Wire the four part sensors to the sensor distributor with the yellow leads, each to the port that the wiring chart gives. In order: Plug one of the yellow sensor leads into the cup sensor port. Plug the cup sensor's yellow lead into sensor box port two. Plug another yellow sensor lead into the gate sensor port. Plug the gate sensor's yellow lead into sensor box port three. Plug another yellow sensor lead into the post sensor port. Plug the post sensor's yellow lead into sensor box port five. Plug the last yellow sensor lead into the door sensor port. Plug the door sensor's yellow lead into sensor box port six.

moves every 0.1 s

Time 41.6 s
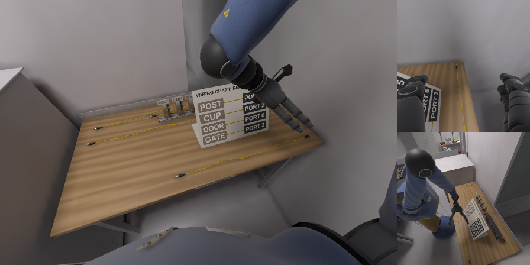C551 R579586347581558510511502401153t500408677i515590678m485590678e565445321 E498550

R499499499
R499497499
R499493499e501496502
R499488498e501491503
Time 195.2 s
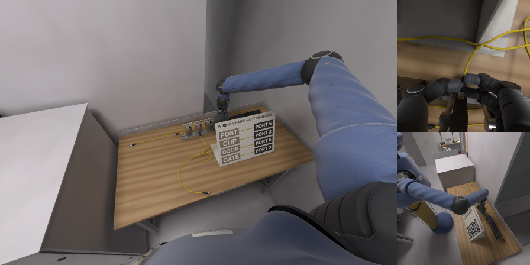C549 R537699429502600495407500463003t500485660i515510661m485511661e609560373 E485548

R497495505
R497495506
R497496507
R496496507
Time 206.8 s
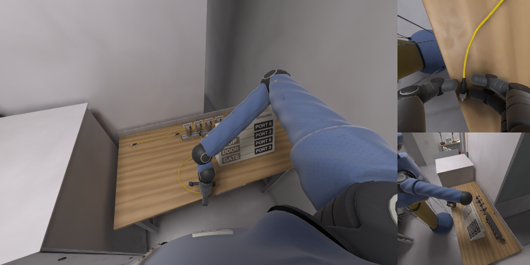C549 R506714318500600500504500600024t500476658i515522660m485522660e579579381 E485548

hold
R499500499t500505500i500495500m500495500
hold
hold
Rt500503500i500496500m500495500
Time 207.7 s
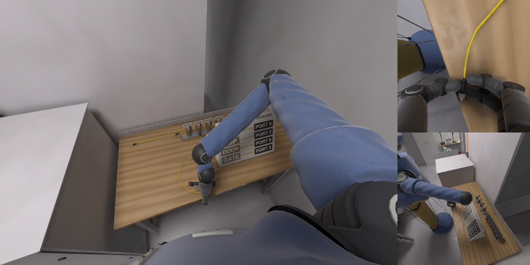C549 R505714318500600500504500600008t500483659i515513660m485514660e579579381 E485548

Ri500495500m500501500
R500500498t500501499i500499499m500498499
Rt500506498i500498498m500496498
Rt500509496i500496497m500493497
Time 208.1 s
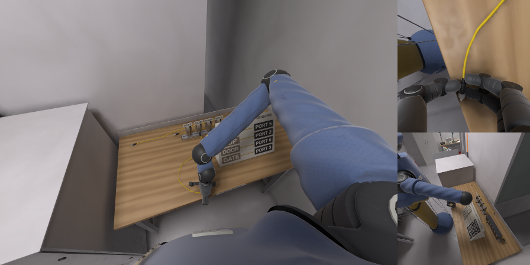C549 R506714318500600500504500600007t500483658i515511659m485513659e579579381 E485548

Rt500509496i500494497m500493497
Rm500493497
Rt500508496m500493497
hold
hold
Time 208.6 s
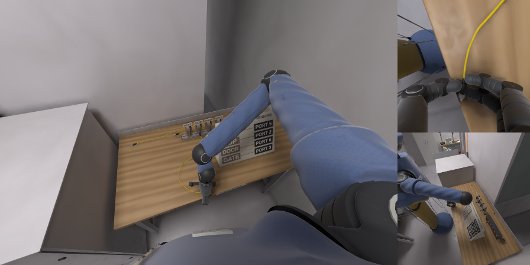C549 R506714318500600500504500600005t500485658i515511659m485513659e579579381 E485548

R499489499
R499479499
R498473500500501500500
R498471500500502499500
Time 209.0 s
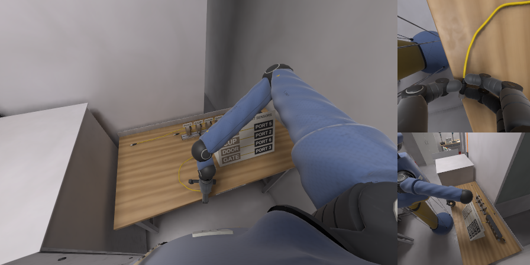C549 R505706318500600500505500600005t500485658i515511659m485513659e579574382 E485548

R496474503501507500500
R494479505501512501500
R492482509501517501500e504482501
R491482511501521501500
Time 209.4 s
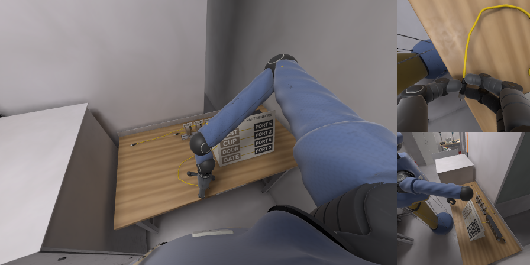C549 R503696322498600502526498597005t500485658i515511659m485513659e578566383 E485548

R489481513502525501500
R488481514502527502500
R487481515502528503500
R488482515502529503500e506486500
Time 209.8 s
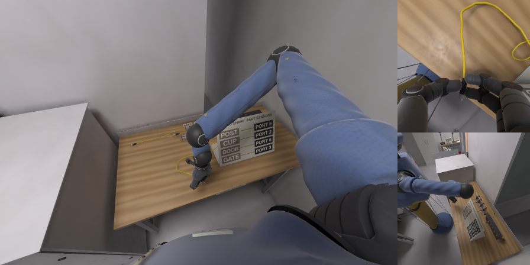C549 R498688328496600506563498578005t500485658i515511659m485513659e579559383 E485548

R488484515502529504500e505485499
R487485516502529504500
R487486515502529504500
R487486515502529505500
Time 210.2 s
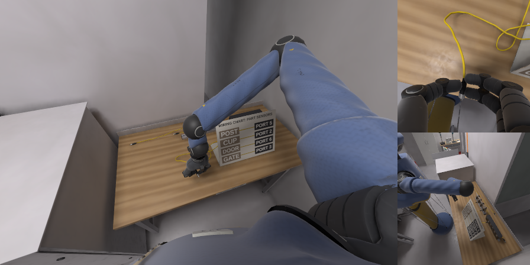C549 R493681336494599510590501543005t500485658i515511659m485513659e578551383 E485548

R487489515501529505500
R487489515501529506500
R488489515502529506500e506494499
R488490515502528507500e505494499
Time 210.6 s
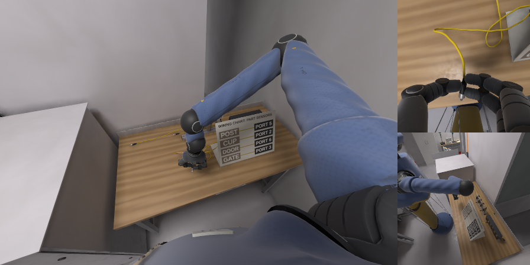C549 R488678343490598515600510500005t500485658i515511659m485513660e579551383 E485548

R487491514501528507500
R487493514500529507500
R487491516501529508500
R488493516501528508500
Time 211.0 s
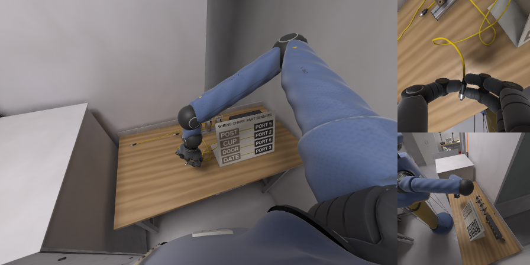C549 R482675351487597521588521458005t500485658i515511659m485513660e579550383 E485548

R490493516500528508500e505498499
R491493517500528508500
R492492519500528508500
R494493520500528508500
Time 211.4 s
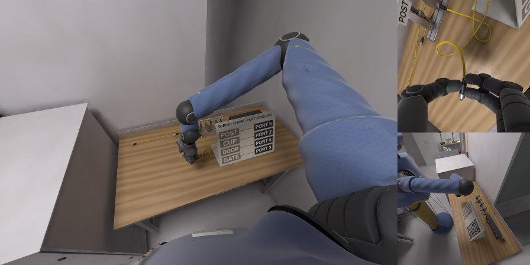C549 R479672359485596526560529425005t500485658i515511659m485513660e580549383 E485548

R497493522501528507500
R499493525501529507500e504497499
R503493528501529506500
R507494531502529505500
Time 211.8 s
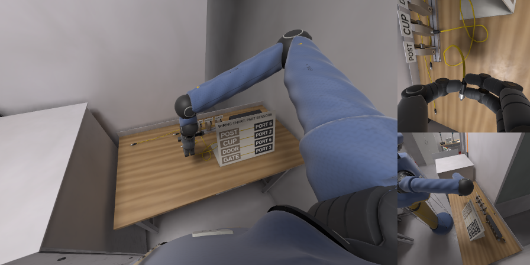C549 R480669372489594532519534408005t500485658i515511659m485513660e581547382 E485548

R512494535502529504500e499485499
R518494538503529502500e496475499
R523493539504529502500e502482498
R527495538504529503500e511494497
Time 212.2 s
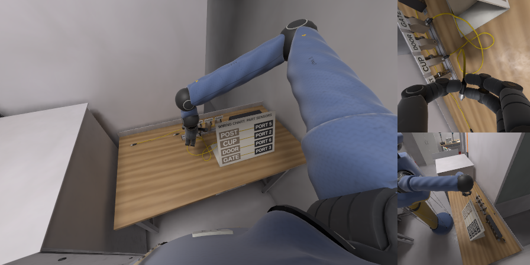C549 R489668389500592539476537411005t500485658i515511659m485513659e581540382 E485548

R531495537504529505500e521499495
R535495534505528506500e526502494
R540496531504528507500e535504491
R543496528504527508500e541503488
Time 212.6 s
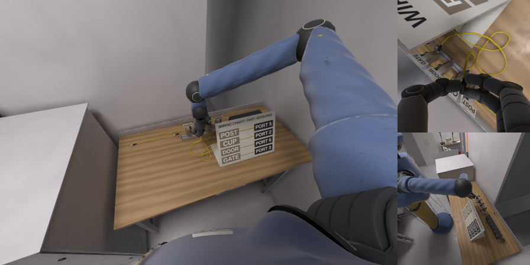C549 R506666404508591541437537432005t500485658i515511659m485513659e592539379 E485548

R546496525504526509500e545505485
R547495525503525509500e549506482
R547495525502522509500e550505479
R547494525502520508500
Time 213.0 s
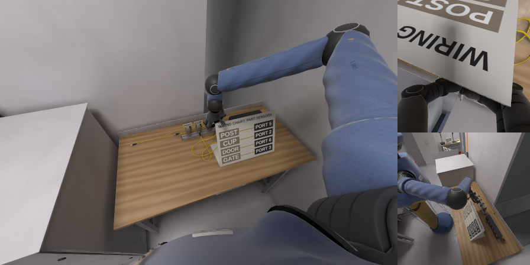C549 R527665416510591541413528460005t500485658i515511659m485513659e612540371 E485548

R547492526501518508500
R547492525499516508500
R548495525495513508500
R549500525491510508500
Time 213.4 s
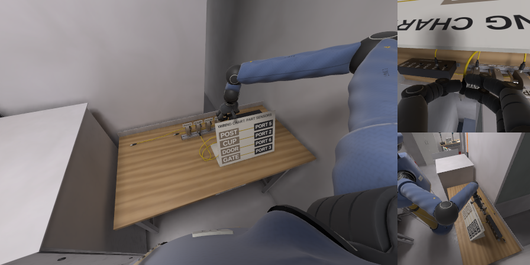C549 R548663428508594534403515481005t500485658i515511659m485513659e632543360 E485548

R549504525486507509500
R549509524482504509500
R547512522479501509500
R545515520477499509500
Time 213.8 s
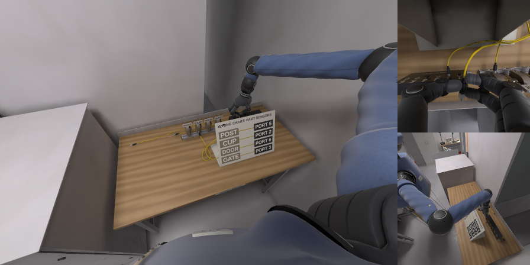C549 R569668438495600505401496484005t500485658i515511659m485512659e640548354 E485548

R541517517479497508500e478510517
R537519514482495507500e469511523
R534520510486493506500e465515525
R530528504492489504500e471517520
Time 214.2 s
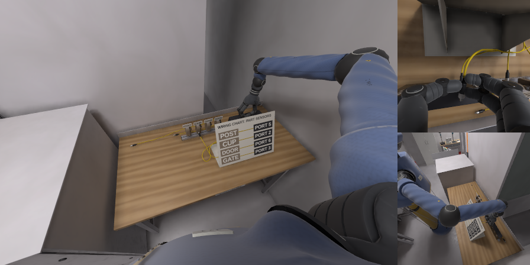C549 R585680443484597479405480477005t500485658i515511659m485512659e630555361 E485548

R526538497498486503500
R519539493504486503500
R513534492508490504500
R508530492509496505500
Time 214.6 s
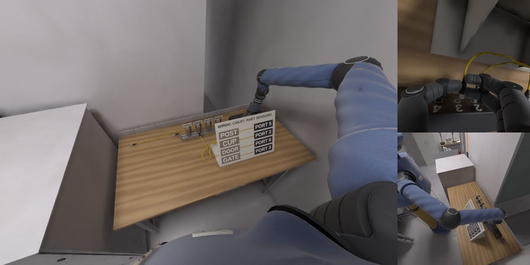C549 R593695441482597482412476460005t500485658i515511659m485512659e631560360 E485548

R503521495507501505500
R500509497
hold
R498498499
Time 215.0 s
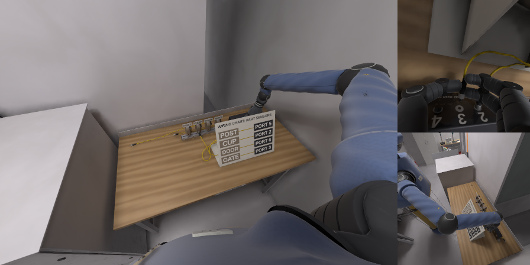C549 R593699441478597486412475460005t500485658i515511659m485512659e635564357 E485548

hold
hold
hold
R500498498
